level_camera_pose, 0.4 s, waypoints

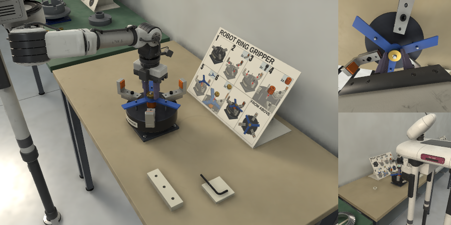R -60 655 970, 1 100 0, 83 -1 -56, 32. Base. Camera 796, 0 61 80, 100 -1 0
R485664492501600500583499444032 B500500500

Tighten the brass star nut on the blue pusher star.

R485664492501600500583499445048
